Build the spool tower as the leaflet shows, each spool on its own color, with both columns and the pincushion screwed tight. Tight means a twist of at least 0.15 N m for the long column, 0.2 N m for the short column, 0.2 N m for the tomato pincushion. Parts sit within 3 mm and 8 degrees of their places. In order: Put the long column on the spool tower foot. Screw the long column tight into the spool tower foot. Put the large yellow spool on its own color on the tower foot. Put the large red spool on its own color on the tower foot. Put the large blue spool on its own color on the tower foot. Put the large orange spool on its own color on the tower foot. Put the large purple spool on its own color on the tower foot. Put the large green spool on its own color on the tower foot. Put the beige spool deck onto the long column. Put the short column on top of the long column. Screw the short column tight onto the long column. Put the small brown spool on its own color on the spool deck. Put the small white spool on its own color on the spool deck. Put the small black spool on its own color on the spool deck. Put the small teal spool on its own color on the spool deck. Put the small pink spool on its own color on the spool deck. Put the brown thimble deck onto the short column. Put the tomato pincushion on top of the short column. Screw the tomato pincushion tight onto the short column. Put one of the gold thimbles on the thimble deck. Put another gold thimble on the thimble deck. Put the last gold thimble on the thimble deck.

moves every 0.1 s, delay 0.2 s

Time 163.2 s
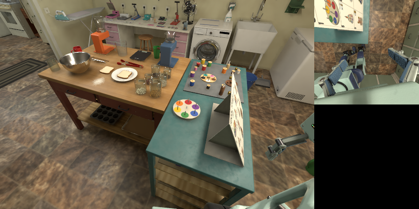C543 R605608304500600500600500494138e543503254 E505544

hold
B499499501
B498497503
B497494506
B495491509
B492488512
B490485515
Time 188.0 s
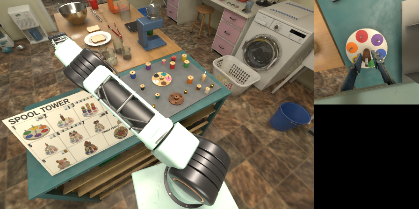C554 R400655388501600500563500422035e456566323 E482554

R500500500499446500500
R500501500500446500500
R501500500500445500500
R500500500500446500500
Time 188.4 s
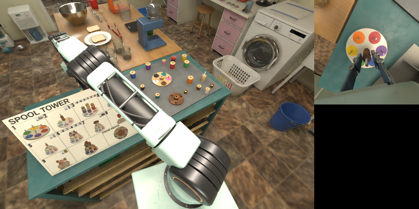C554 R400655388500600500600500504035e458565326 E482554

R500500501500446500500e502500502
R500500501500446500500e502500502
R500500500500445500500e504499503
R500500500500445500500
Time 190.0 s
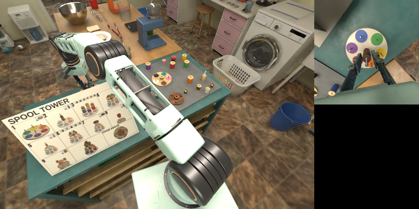C554 R400655388500600500401500488035e466565333 E482554

R500500500500478500500
R500500500500485500500
R500501500500487500500e505504506
R500501499499487500480e512509513
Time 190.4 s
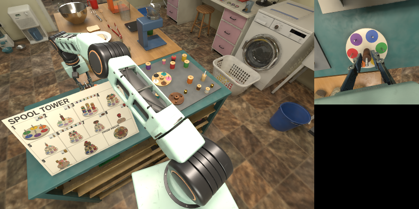C554 R400655388500600499424500435035e467566334 E482554

R500501501e510508510
R500501501500501500500e504503503
R500502501501518500500e501500500
R500502501500536500500
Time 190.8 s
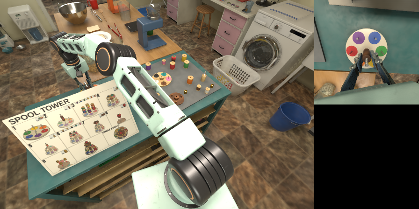C554 R400656388500600499436499423027e470569338 E482554

R500502501500548500500
R500502500500553500500
R500502500500555500500
R500502501500554500500
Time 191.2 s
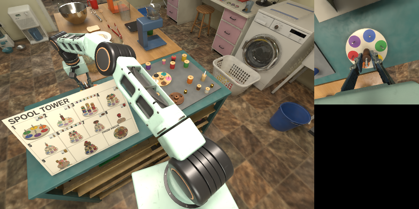C554 R400655388500600499409499459027e469568338 E482554

R500502501500555500500
R500502501500555500500
R500502500500556499500
R500502500500556499500
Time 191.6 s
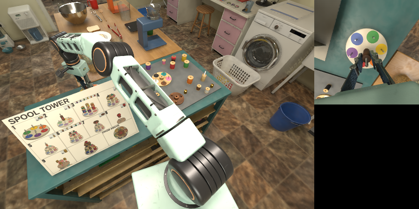C554 R400655388499600499413499549026e468566336 E482554

R500502500500555500500
R500502500500555500500
R500501501500554499500
R500501501500555499500
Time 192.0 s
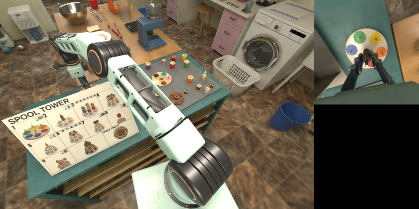C554 R400655388499600500468499595026e467564334 E482554

R500501500500555500500
R500501500500554500500
R500501500500555500500
R500501501500555500500
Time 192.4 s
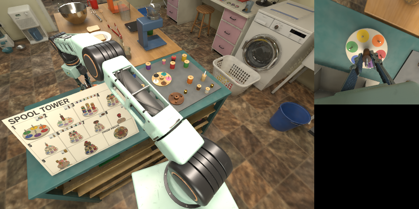C554 R400655388500600501557500582026e464564331 E482554

R500502501500554500500
R500502500500555500500
R500502500500555500500
R500502500500555500500
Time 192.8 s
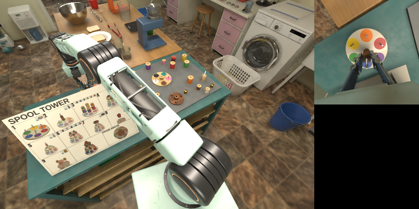C554 R400655388500600500597500523026e462565330 E482554

R500502500500555500500
R500502500500554500500
R500502500500554499500
R500501500500554499500
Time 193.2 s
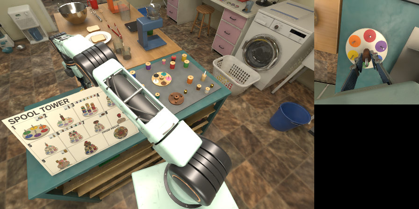C554 R400655388500600500582500443026e460565328 E482554

R500501500500554500500
R500502500500554500500
R499502500500554500500
R499502501500552500500
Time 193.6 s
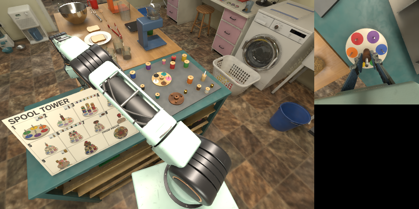C554 R400655388500600499514499401026e458565326 E482554

R499502501500537500500
R499502500500522500500
R499502500500516500500
R500503500500514500500e495504495
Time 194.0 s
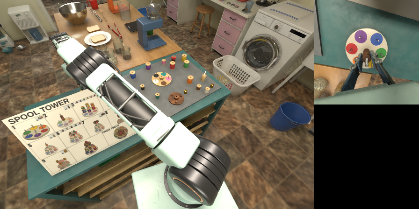C554 R400656388500600499445499416026e457566325 E482554

R500502500500512500500e487510488
R500502500500507500500e489509490
Re495504496
hold
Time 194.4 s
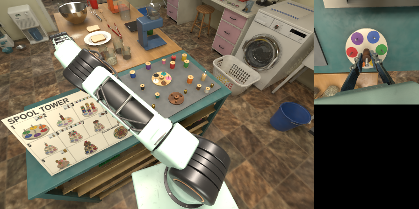C554 R400655388499600499428499431027e454567322 E482554

R499502500500500499500
hold
hold
R500501501500499500515
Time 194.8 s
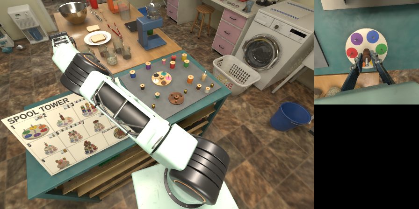C554 R400655388500600499426499433026e453568321 E482554

R500500501500496500508
R500500500501481500500
R500499499501464500500
R500499500500453500500
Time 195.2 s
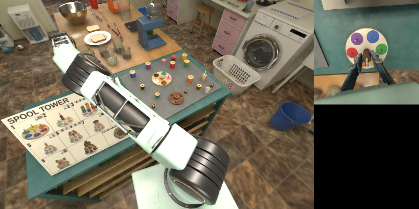C554 R400655388500600499430499429035e454568321 E482554

R500500501500447500500
R500500501500446500500
R500499499500446500500
R500499500500446500500
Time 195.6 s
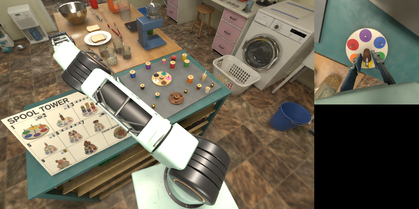C554 R400655388500600500486500401035e455567322 E482554

R500500501500447500500
R500500500500446500500
R500500500500445500500
R500500500500446500500
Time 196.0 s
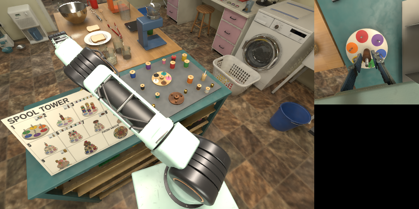C554 R400655388501600500563500422035e456566323 E482554

R500500500500446500500
R500500500500446500500
R500500500500445499500
R500500500500446499500e501499502
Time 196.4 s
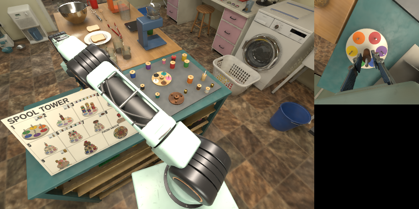C554 R400655388500600501600500494035e458564325 E482554

R500500499500446500500e502497502
R500500499500446500500e504498504
R500500500499446500500e505499505
R500499500499445500500e504499505
